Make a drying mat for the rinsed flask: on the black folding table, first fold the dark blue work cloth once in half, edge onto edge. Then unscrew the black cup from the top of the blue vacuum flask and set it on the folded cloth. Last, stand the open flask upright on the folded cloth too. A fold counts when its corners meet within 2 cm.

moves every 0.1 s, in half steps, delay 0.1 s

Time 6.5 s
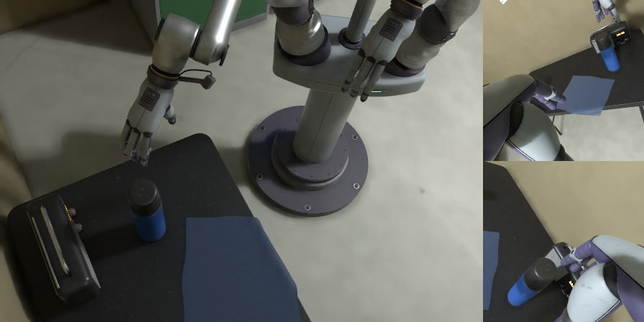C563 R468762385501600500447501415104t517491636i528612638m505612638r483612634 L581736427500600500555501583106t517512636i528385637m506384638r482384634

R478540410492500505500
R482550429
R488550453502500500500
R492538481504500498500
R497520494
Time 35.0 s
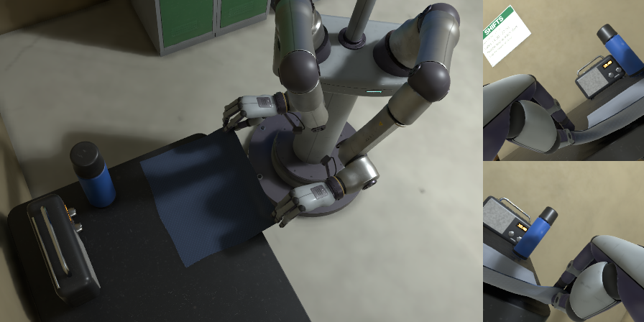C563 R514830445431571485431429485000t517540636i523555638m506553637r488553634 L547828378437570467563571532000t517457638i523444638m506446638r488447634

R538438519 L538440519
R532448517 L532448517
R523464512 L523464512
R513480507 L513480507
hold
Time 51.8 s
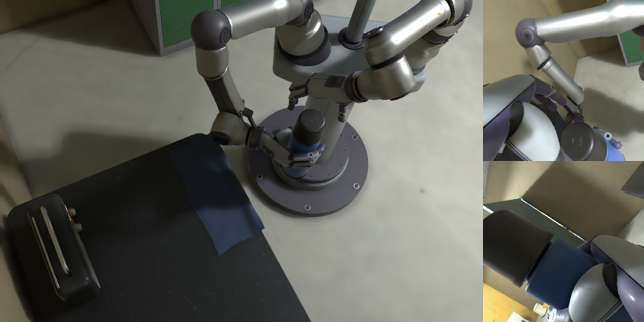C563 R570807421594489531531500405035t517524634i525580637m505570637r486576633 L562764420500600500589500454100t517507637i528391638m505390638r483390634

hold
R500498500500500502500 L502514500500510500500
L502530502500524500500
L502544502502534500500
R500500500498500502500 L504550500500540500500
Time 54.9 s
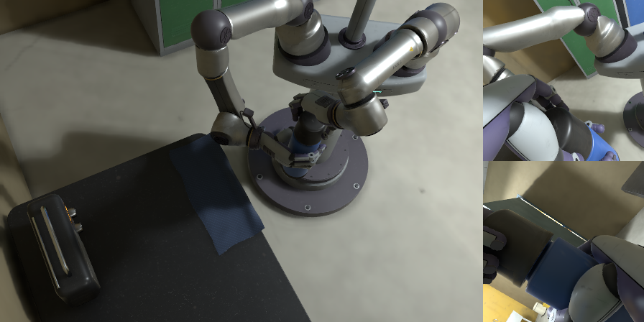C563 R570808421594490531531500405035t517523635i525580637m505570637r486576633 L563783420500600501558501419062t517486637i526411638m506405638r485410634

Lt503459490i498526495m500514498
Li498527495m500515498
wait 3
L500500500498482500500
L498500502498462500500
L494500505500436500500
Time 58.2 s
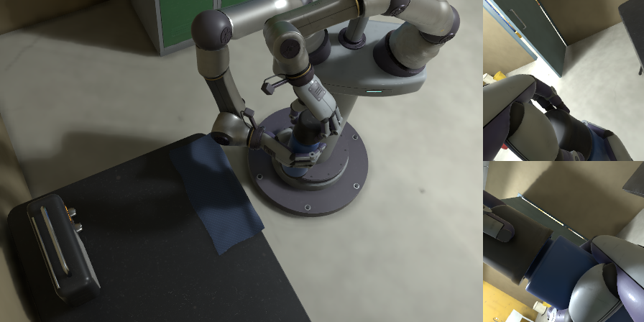C563 R570807421594490532532500405033t516523635i525578636m505567636r486573632 L558782416498600499417499556060t517487637i526414638m505407638r485411634

Lt499460491i499521496r500506499
L502500498498504498500t499480497i499510498m500506499r500503500
L502500498498506498500t501500500i500499500m500500499r500501500
L502500498500506498500t500501500m500499500r500499500
L500500498500506498500t500501500i500498500m500498500r500498500
L500500500500508498500t499500500i500498500m500497500r500497500
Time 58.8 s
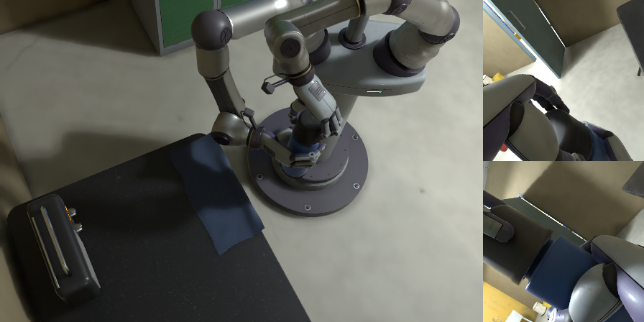C563 R570808421594490531531500405033t516522635i525578636m506567636r486573632 L558782416498600498419500558065t518490637i526413638m505406638r485411634

L500500502500508498500t500501500i500496500m500496500r500496500
L500500500500512500500t499508499i501491500m500491500r499491500
L498502500500520500500t498512499i501488500m500488500r499488500
L498502504500542500500t497511499m500492500r499492500
L497500506500572500500t499504500m500498500
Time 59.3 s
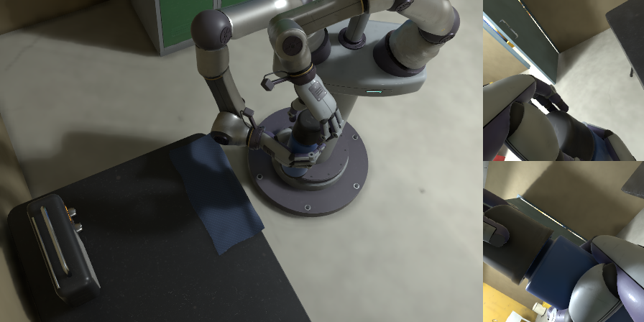C563 R570808421595490531531500405033t516522635i525578636m506567636r486573632 L558783416499600498428501570085t517500636i527402638m505395638r484399634

L497498508500592500500t500498501m500502500
L497500510500598500500m500504500
L499500512500600502500m500504500
Rt503531493i500486498m500495498r499495499 L501500512500598502500
Ri500486498r499495499 L503500512500596502500t500499500
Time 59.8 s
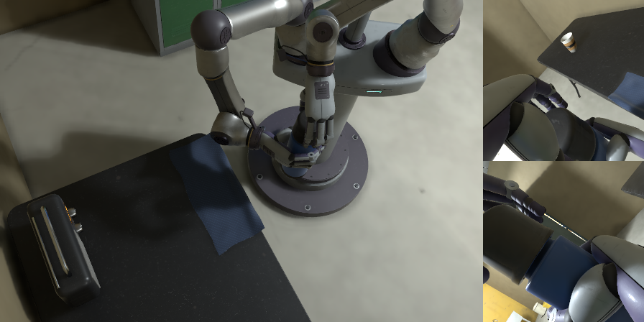C563 R570808421595490531531500405033t516522635i525578636m505567636r486573632 L557783419499600499506501600085t517500637i527399638m505397638r484398634

Ri500486498r499495499 L503500510500592500500
Ri500486497r499495499 L505498508500584500500
L506498503500568502500
L506498499500554502500
L504498500500548500500
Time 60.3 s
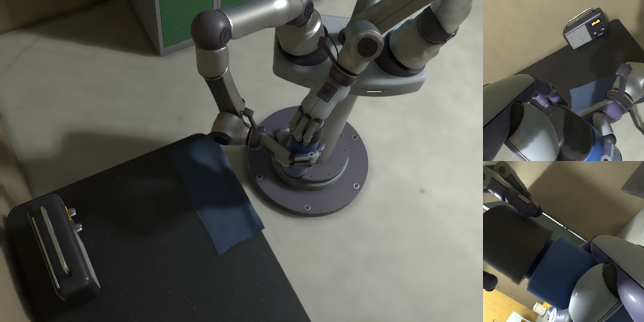C563 R570808421595490531531500405033t516522635i525577636m505566636r486573632 L559783421499600500573501568083t517499637i527399638m506398638r484398634

Ri500487498r499495499 L504500502500550500500
Ri500487498r499495499 L504500504500552500500
Ri500487498r499495499 L504500504502552500500
Ri500487497r499495499 L504500504502552500500
Ri500486497r499495499 L506500501500564498500
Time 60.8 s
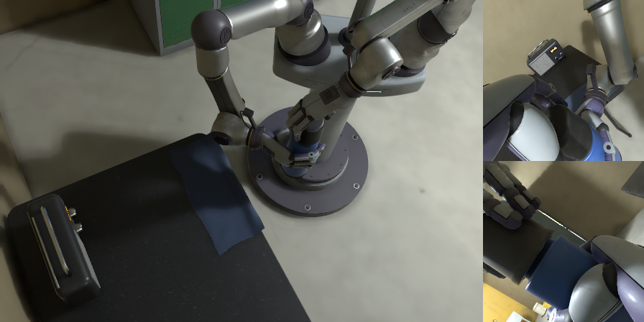C563 R570808421595490531531500405033t516522635i525578636m505566636r486573632 L560782421499600500596501528083t517499637i527399638m506398638r484398634

Ri500487497r499495499 L508500499500580498500
Ri500487498r499495499 L508502497502590500500
Ri500487498r499495499 L510500497502594500500
Ri500487498r499495499 L510500495502598498500
Ri500487497r499495499 L509502493500596498500
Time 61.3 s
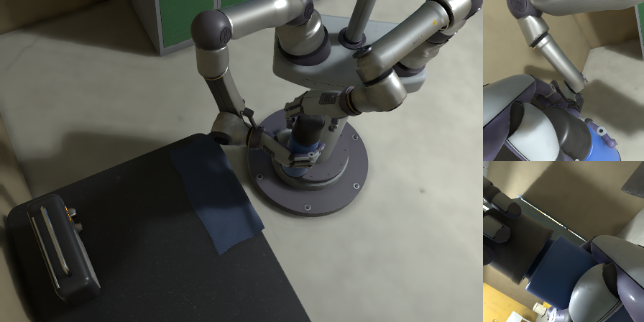C563 R570808421595490531531500405033t516522635i525578636m506566636r486573632 L562782421499600500587501451084t517499637i527399638m505398638r484398634

Ri500487497m500496498r499495499 L507504493500576498500
Ri500487497r499495499 L506504497502538498500
Ri500487498r499495499
Ri500487498r499495499
Ri500487498r499495499
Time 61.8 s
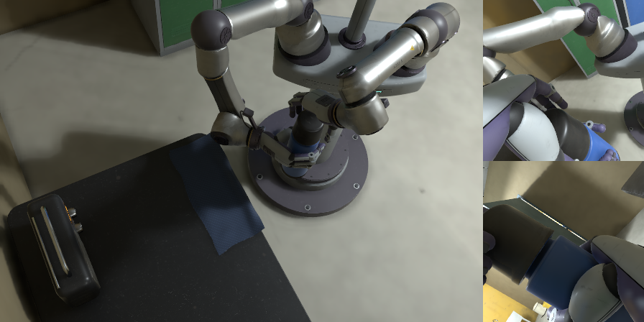C563 R570808421595490531531500405033t516523635i525577636m505567636r486573632 L563782420499600500558501419084t517499637i527399638m505398638r484398634

Ri500487498r499495499 Lt500496500i500505500m500505500r500504500
Ri500487498r499495499
Ri500487498r499495499 Li500505500m500505500r500505500
Ri500486498r499495499 Lt499496500i500505500m500501500r500505500
Ri500486497r499495499 Li500505500m500499500r500505500
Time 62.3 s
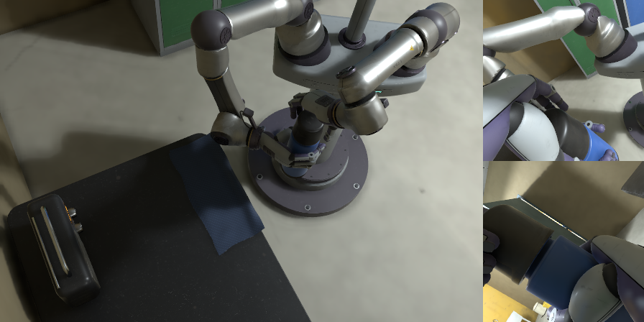C563 R570808421595490531531500405033t517523635i525578636m505567636r486573632 L563782420500600500558500419075t517495637i527405638m506402638r484403634

Ri500486497r499495499 Lt500496500i500505500m500499500r500505500
Ri500486497r499495499 Lt500497500i500505500r500505500
Ri500487498r499495499 Lt500496500i500505500r500499500
Ri500487498r499495499 Li500505500r500499500
Ri500487498r499495499 Lt500496500i500501500
Ri500487498r499495499 Li500499500
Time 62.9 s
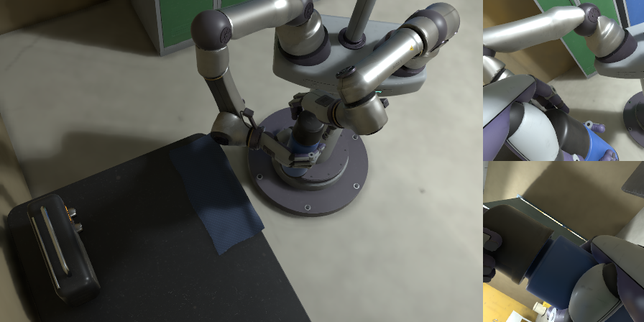C563 R570808421594490531531500405033t517523635i525578636m506567636r486573632 L563782420500600500558500419065t517488637i526411638m505401638r484405634

Ri500486498r499495499 Lt500496500
Ri500486498r499495499 Lt500496500
Ri500486498m500496499r499495499
Ri500486497r499495499 Li500502500m500501500
Ri500486497r499495499 Lt501486498i499510499m500505499r500502500
Ri500486497r499495499 Lt502473495i499517498m500509499r500504500
Ri501487498r499495499 Lt502468493i499519497m500511499r500505500
Ri501487498r499495499 L500500500500492500500t502470493r500506499
Ri501487498r499495499 L498498502500476500500t502468492i498521496m500513498
Ri501487497r499495499 L496498504500452500500
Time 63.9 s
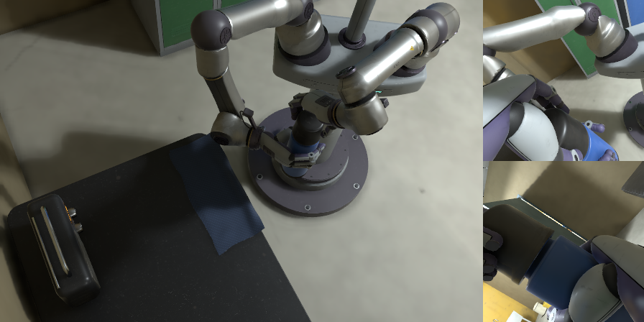C563 R570808421594489531531500405033t517522635i525578636m506567636r486573632 L563783420500600500562500422058t517483637i526412638m506403638r484405634

Ri501487497r499495499 L494500505500426500500r500506500
Ri501487498r499495499 L492500505500408500500
Ri501487498r499495499 L492498505498402500500
Ri501487498r499495499 L492498503498406500500
Ri501486498r499495499 L494500499498418502500
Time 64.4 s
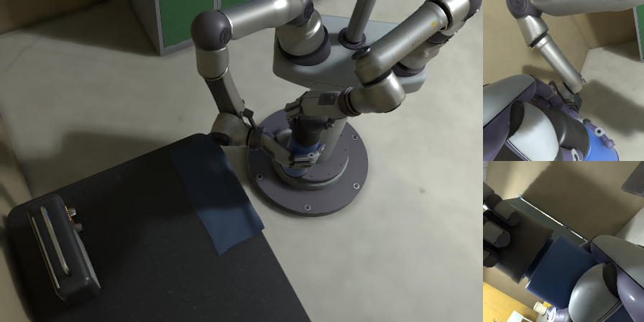C563 R570808421594489531532501405033t518523635i525578636m506567636r486573632 L561782422500600501599500485058t517483637i526413638m505403637r484406634

Ri501486498r499495499 L496500496498426500500
Ri501486498r499495499 L496500496498436500500
Ri501486497r499495499 L496500496498444500500
Rt500530492i501486497r499495499 L495500494498448500500
Ri501486498r499496499 L495502494498450498500
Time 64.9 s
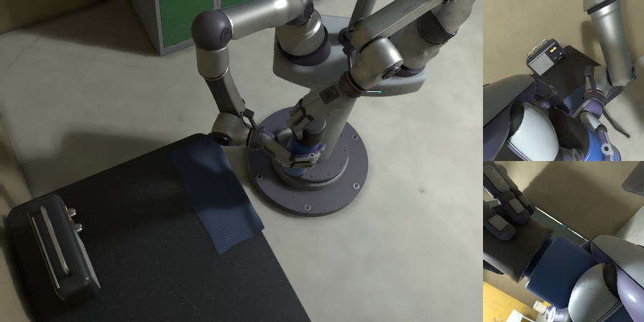C563 R570808421594490532532501405033t518523635i525579636m505567636r486572632 L559782421498600501589501546058t518483637i526412638m506403637r484406634

Ri501486498r499495499 L496500496498448498500
Rt500529493i501486498r499495499 L495500494498446500500t499468492m500512499
Ri501486498r499495499 L497500492498444500500
Ri501486498r499496499 L497500490498438498500
Ri501486498r499496499 L497500490498424498500
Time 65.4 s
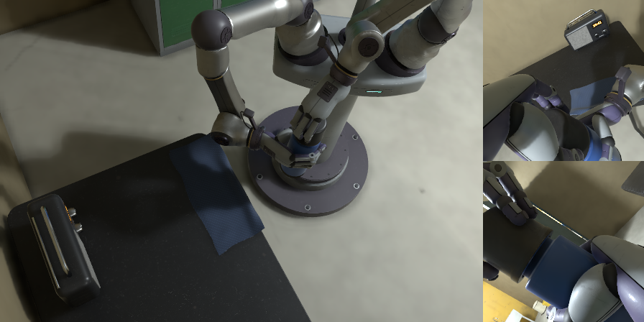C563 R570808421594490532532501405033t518523635i525579636m506567636r486572632 L558782421498600501556501583058t518483637i526413638m505404638r484406634

Ri501486498r499496499 L499500486498408500500
Rt500530493i501486498r499496499 L501500486498400500500
Ri501486498r499496499 L503500486498400498500t499467492i499519497m500511498
Ri501485498r499496499 L505498486498402496500
Ri501485497r499496499 L505498488498402496500
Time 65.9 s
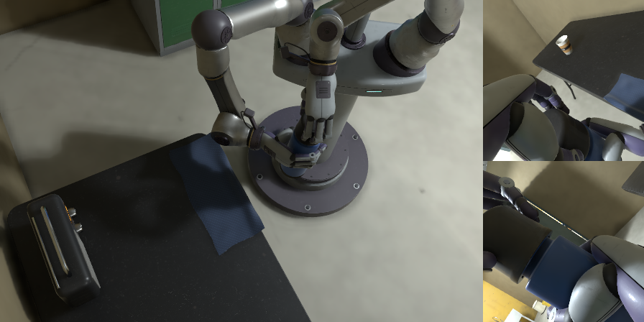C563 R571808421594491532532500405034t517523635i525579636m506567636r486572632 L557782418497600500473500596058t518484637i526413638m506404638r484407634

Ri501485498r499496499 L507498489498402498500
Ri501486498r499496499 L507500491500410498500
Ri501486498r499496499 L508496495500448496500
Ri501485497r499496499 L504492498500482496500
Ri501485497r499496499 L504490500
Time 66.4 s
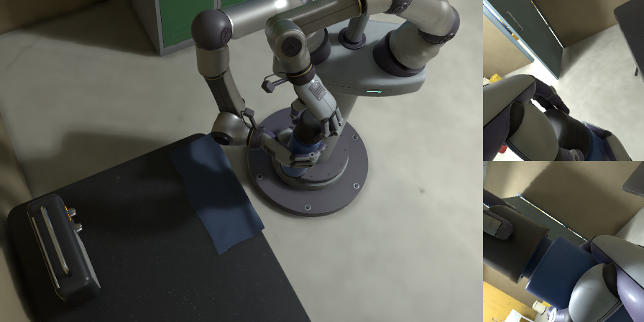C563 R570808421594491532532500405034t517523635i525579636m505567636r486572632 L558781416498600498418499557058t517484637i526414638m505405638r484407634

Ri501485497r499496499
Ri501486498r499496499
Ri501487498r499496499 L502500500
Ri501487498r499496499 L502498500
Ri501486498r499497499 L502492500502504498500
Ri501486498r499497499 L502482500502508498500
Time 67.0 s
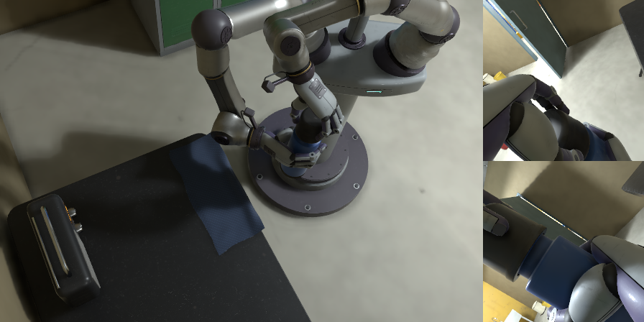C563 R570808421594491531532500405034t517523635i525579636m505567636r486572632 L558780416498600498418500557058t517484637i526414638m506405638r484407634

Ri501486498r499497500 L502464502500516498500
Ri501485497r498497500 L500448502498528498500t498467492i499518497r500505499
Ri501485497r498497500 L498436504498544498500
R490498501500504498500i501486497r499496499 L488436501500556498500
R468498505500510498500i501486498r499496499 L459452486500560500500
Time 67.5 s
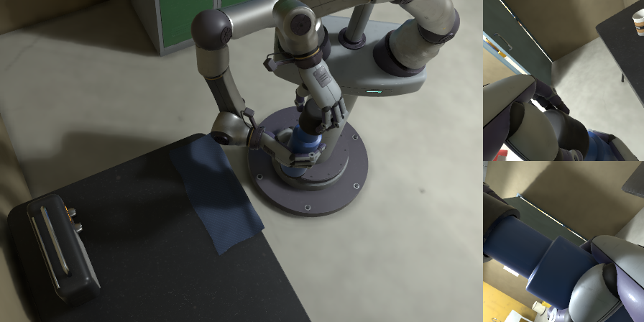C563 R570807421595490530531500405033t516523635i525578636m506567636r486573632 L557766417498600497439501579058t515483637i526414638m505404638r484406634

R443500511500518500500i501487498m500495498r499495499 L427476468500560502500
R423500517500524500500i501487498r498496499 L416500455498560502500
R413498518500528500500i501486498r498496499 L419520449498558502500
R407498518500530500500i501486498r498496499 L423544447498556500500t502467492i499518497
R407498520500530500500t503530493i501486498r498496499 L429564450500554500500
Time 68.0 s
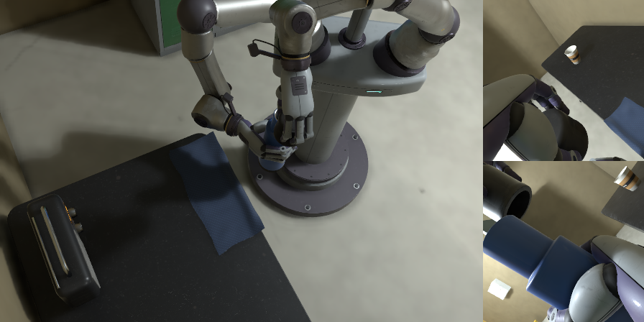C563 R549807424599489507507500400033t516523635i525578636m506567636r486573632 L536768405497600498490501599058t514483637i526414638m505404638r484405634

R409498520500528500500i501486498r498496499 L434580464502548500500
R409498518498528500500i501486498r498496499 L436588480502544498500
R409498518498528500500i501486498r498496499 L435592496502544500500
R409500518500528498500i501486497r498497499 L438592502502544502500t503467492i499518497
R409500518500530500500i501486497r498497500 L445596495502544502500
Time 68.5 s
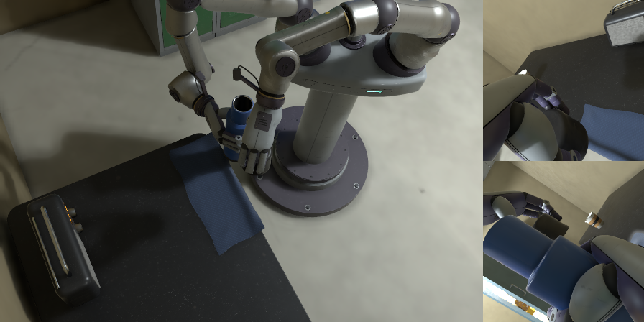C563 R523807428597488480480500402033t516523635i525578636m505567636r486573632 L519791401499600501532499595058t515483637i526414638m506404638r484405634

R409498520500530500500i501486498r498497500 L451600488500544502500
R411498520500530500500i501487498r498497500 L457598496500536502500
R409498518500530500500i501487498r498496499 L462598503500528500500
R413498516500528500500i501486498r498495499 L468592503500520500500
R419498515500526500500i501486498r498495499 L472584499500514500500
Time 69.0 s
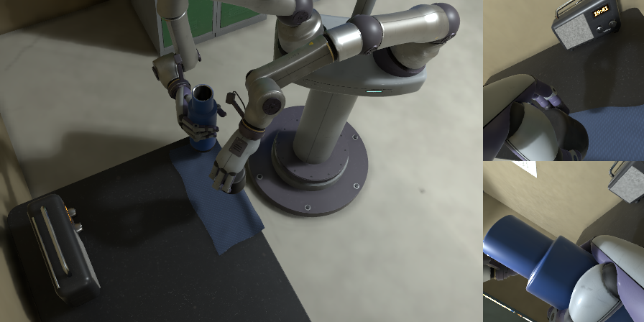C563 R498807433587488453453500412033t516523635i525578636m505567636r486573632 L508818400500600502560498580058t515483637i526414638m506404638r484406633

R437498514500522500500i501487498r498496499 L478578496500508502500
R459498510500514500500i501486498r498496499 L481570494498504502500
R482498504500506500500i501486498r498496499 L487548493498502502500t503467492i499518497r500506500
Ri501486498r498496499 L490530497
Rt503531492i501486497r498496499
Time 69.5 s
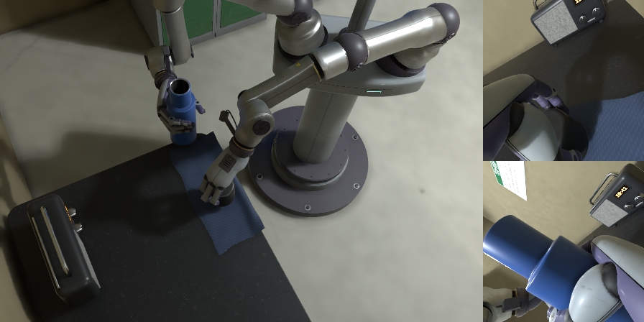C563 R487807434581487443443500418033t516523635i525579636m505567636r486573632 L504834399499600502563500577058t516483637i526413638m505404638r484406634

R502500498502500500500i501486497r498497499 L498502500
Ri501486498r498497500
Ri501487498r498497500
Ri501487498r498497500 L500502500
Ri501487498r498496499 L500506500
Ri501487498r498495499 L500512500
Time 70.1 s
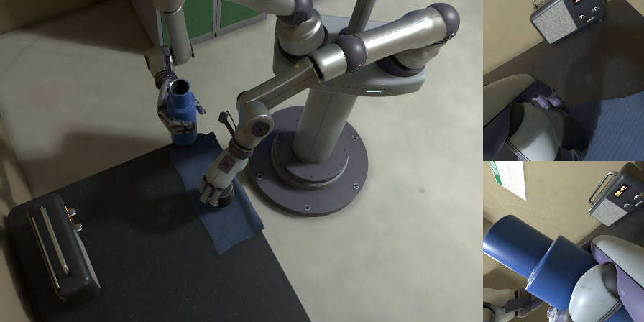C563 R487807434581487443443501418033t516523635i525578636m505567636r486574632 L503834399499600501563500577058t516483637i526413638m506404638r484406634

Ri501487498r498495499 L500516500
Ri501486498r498496499 L500518500
Ri501486498r498496499 L500516500
Rt504530493i501487498r498496499 L500512500
Ri501486498r498496499
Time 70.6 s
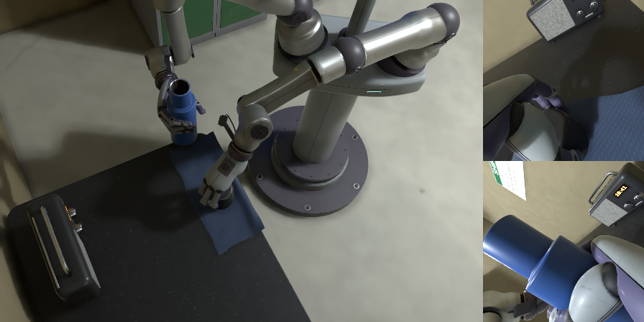C563 R487807434581487443443501418033t516523635i525578636m506567636r486573632 L503839399499600502563500577058t516483637i526413638m505404638r484406634

Ri501486498r498497500
Ri501486498r498497500
Ri501486498r498497500
Ri501486497r498496499 L500502500t502476496i499513498m500508499r500504500
Ri501486497r498496499 Lt500493500i500504500m500502500r500501500
Rt502530492i501486498r498496499 Lt500501500i500499500m500499500r500499500
Ri501487498r498496499 Lt500501500i500498500m500498500r500498500
Ri501487498r498496499 Lt500501500i500498500m500498500r500497500
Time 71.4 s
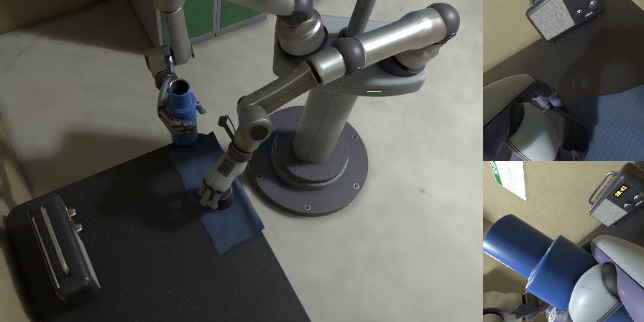C563 R487807434581487443443501418033t517523635i525578636m505567636r486573632 L503839399499600501563500577062t517486637i526412638m505403638r484406634

Ri501486498r498496499 Lt500501500i500498500m500497500r500497500
Ri501486498r498496499 L500500500t500507500i501493500m500494500r499494500
Ri501486498r498497500 Lt500513500i501488500m500489500r499489500
Ri501486498r498497500 Lt500517500i501484500m500485500r499488500
Ri501486498r498497500 Lt500515500i501487500m500488500r499487500
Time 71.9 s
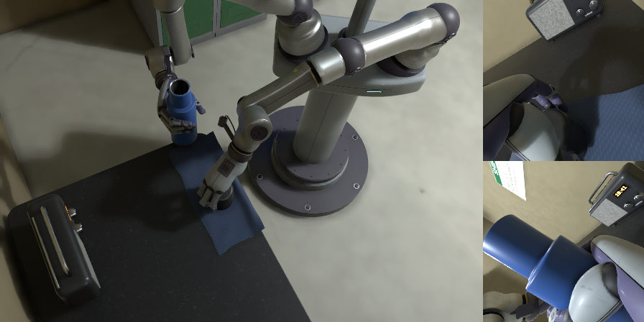C563 R487807434581487443443501418033t517523635i525578636m505567636r486573632 L503839399499600501563500577080t517495637i527402638m505394638r483396634

Ri501487498r498496499 Li501491500r499492500
Ri501486498r498496499 Lm500498500r500497500
Ri501486498r498496499 Lm500502500r500502500
Ri501486498r498496499 Lm500503500r500503500
Ri501486498r498496499 L500498500m500504500
Ri501486498r498496499 Lm500504500
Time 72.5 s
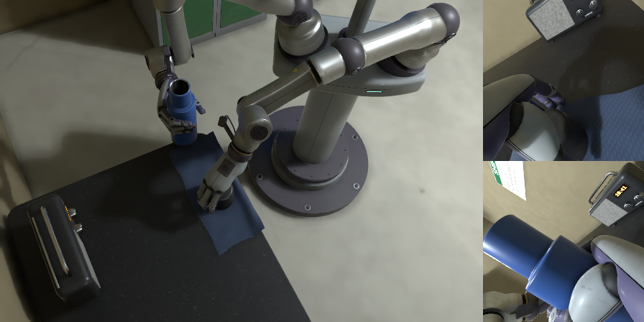C563 R487807434581487443443501418033t517523635i525578636m506567636r486573632 L503839399499600501563500577102t517507637i528391638m505388638r483389634

Ri501486498r498497500 L500494500
Ri501486498r498497500 L500476500
Ri501486498r498497500 L500456500
Ri501486498r498496499 L500442500
Ri501486498m500496498r498496499 L504436502
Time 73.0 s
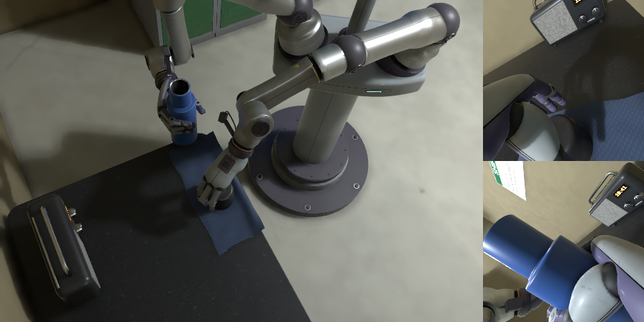C563 R487807434581487443443501418033t517523635i525579636m506567636r486573632 L503830399499600501563500578100t517507637i528391638m505390638r483389634

Ri501486498r498496499 L517432507498496498500
R502498498i501486498r498496499 L531432513496494496500
R511500485i501486498r498496499 L542436522496496496500
R519502470i501486498r498496499 L553438527496496496500
R525502462i501486498r498497500 L565442530498498498500
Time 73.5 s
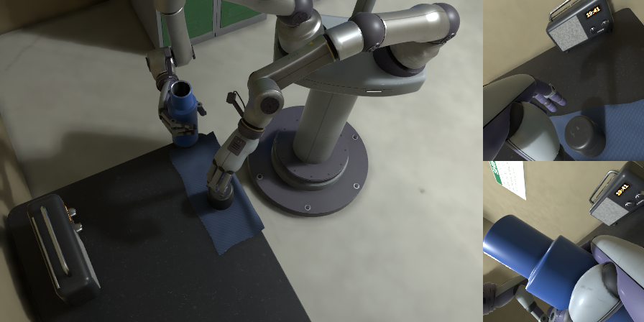C563 R490808431581487443443501418033t517523635i525579636m506567636r486573632 L512812403501600498560501580100t517507637i528391638m505390638r483389634

R524502458i501486498r498497500 L575448535500502500500
R526504457i501486498r498497499 L584456537504504500500
R525506462i501486498r498496499 L584462539506504499500
R520508472i501486498r498496499 L582466537506504501500
R510510481i501486498r498497500 L575470533
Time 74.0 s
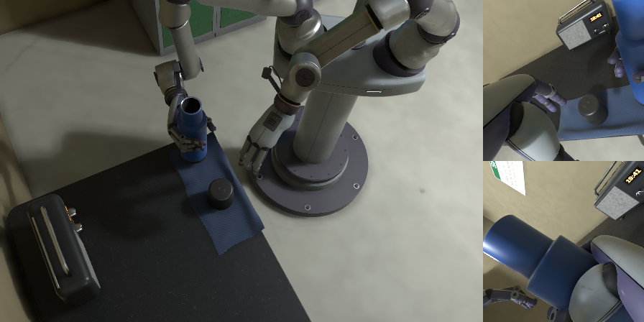C563 R496809421582487444443501418033t517523635i525579636m505567636r486573632 L534799413499600499562501578100t517507637i528391638m506390638r483389634

R505512491i501486498r498497500 L554480523504502502500
R502514496i501486498r498496499 L533490515
R500512500i501486498r498496499 L515498507
R500510500i501486498r498496499
R500510500i501486498r498496499
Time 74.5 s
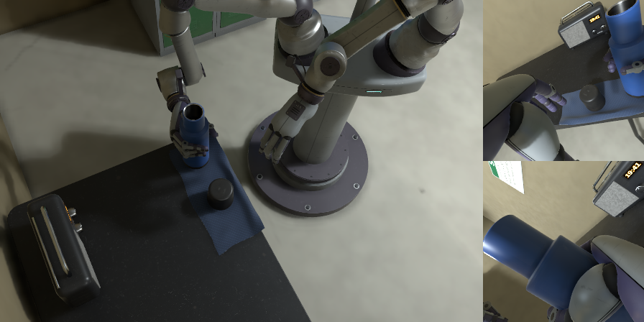C563 R497813419581488443443501418033t517523635i525579636m506567636r486573632 L542796417498600501563500578100t517507637i528391638m505390638r483389634

R500508500i501486498r498497499
R500506500i501486498r498497500
R500508500i501486498r498497500
Rt502530493i501486498r498497500
Ri501486498r498496499
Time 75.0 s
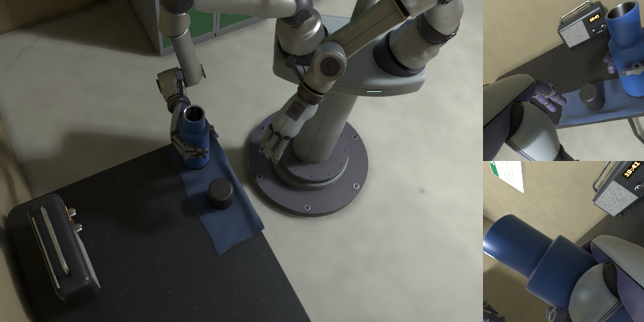C563 R497814419582488443443500418033t518523635i525579636m506567636r486573632 L542796417499600501563500578100t517507637i528391638m505390638r483389634

Ri501486498r498496499
Ri501486498r498496499
Ri501486498r498497499
Rt501522496i500490498m500498499r499498500
R498504502t500506500i500497500m500499500r500499500
R498502502t500499500i500501500m500501500r500501500
Rt500499500i500502500m500501500r500501500
R498502502t500500499i500502500m500502499r500502500
Ri500502500m500503500r500503500
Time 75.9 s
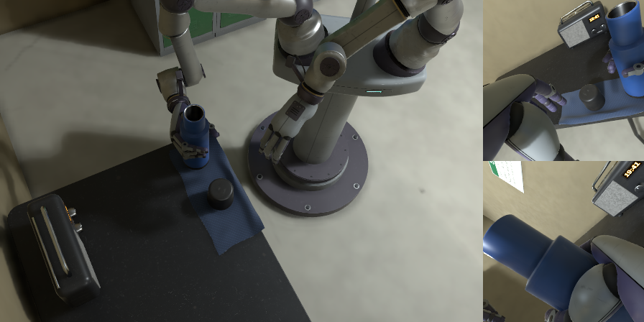C563 R497814419582488443443500418040t518518635i525582636m506569636r486575632 L542796417499600501563500578100t517507637i528391638m505390638r483389634

Rt500496500i501506501m500510500r499508500
R498502500t499489501i501515501m500520501r499515501
Rt499480502i502522501m500526502r498519501
Rt499480501i502520500m500525501r498520501
Rt500486500i501513500m500519500r499517500
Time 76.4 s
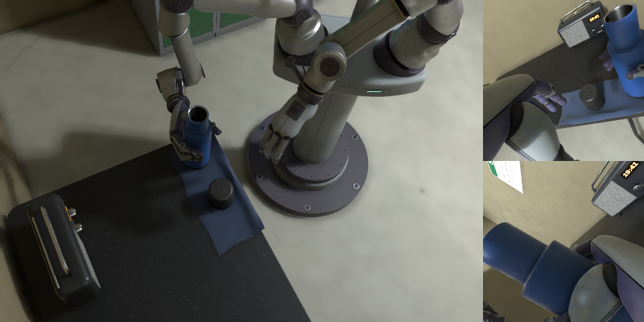C563 R496814419581488443443501418082t517501637i527603638m505595638r484595634 L542796417499600501563500578100t517507637i528391638m505390638r483389634

Rt500495500i500504500m500511500r499511500
Rt500500501i500499500
hold
Rt500501500r500501500
Rt500501500
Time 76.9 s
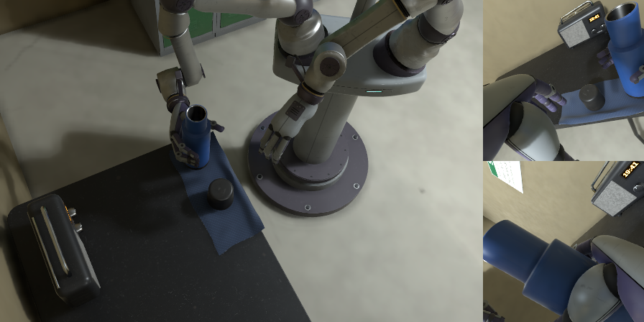C563 R496814419581488443443501418094t516496637i528606638m506606638r483606634 L542796417499600501563500578100t517507637i528391638m505390638r483389634

hold
hold
hold
hold
hold
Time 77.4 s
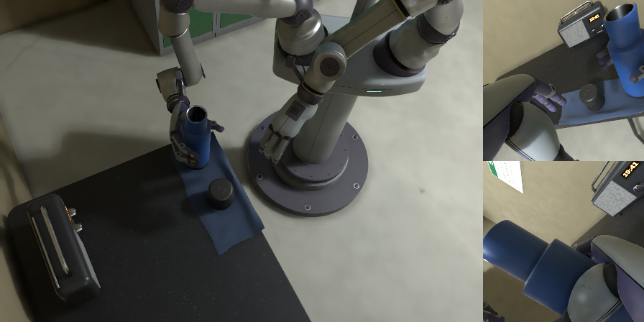C563 R496814419581488443443501418093t517497637i528606638m506606638r483606634 L542796417499600501563500578100t517507637i528391638m505390638r483389634

hold
R494500505t500496500i500504501m500504500r500504500
R489502509t500494500i501505501m500505500r499506500
R479504514m500505500
R470504521
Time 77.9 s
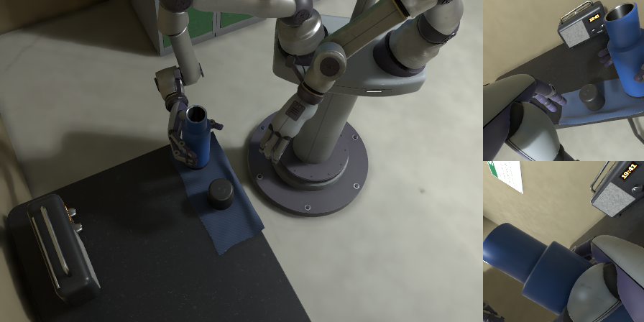C563 R494814421581488443443501418103t516491637i528611639m506611638r483611634 L542796417499600501563500578100t517507637i528391638m505390638r483389634

R462506528
R455506532
R449508535
R445506537
R440498542
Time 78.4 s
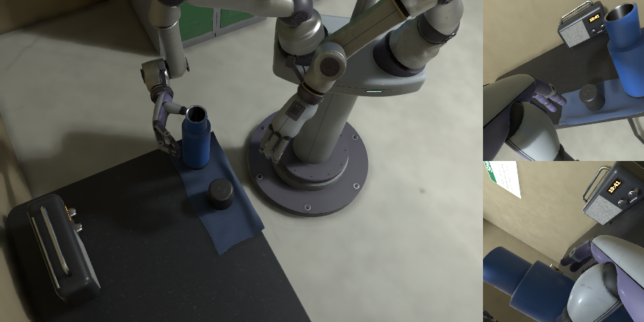C563 R481816430581488443443501418104t516491637i528611639m506612638r483612634 L542796417499600501563500578100t517507637i528391638m506390638r483389634

R434488546
R430474549
R432462548
R445462539
R460472528
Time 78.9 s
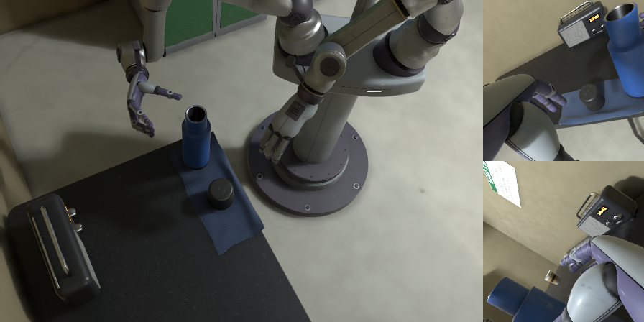C563 R463809443582488443443501418104t517491637i528611639m506612638r483612634 L542796417499600501563500578100t517507637i528391638m505390638r483389634

R479486514
R494496505
hold
R500500500
hold
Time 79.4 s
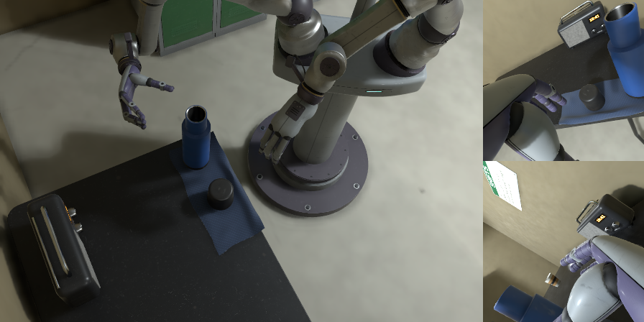C563 R461807444581488443443500418104t517491637i528611639m505612638r483612634 L542796417499600501563500578100t517507637i528391638m505390638r483389634

hold
hold
hold
hold
hold
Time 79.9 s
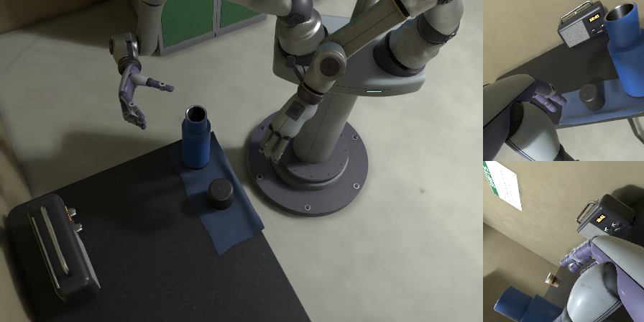C563 R461807444581488443443500418104t517491637i528611639m505612638r483612634 L542796417499600501563500578100t517507637i528391638m505390638r483389634

done
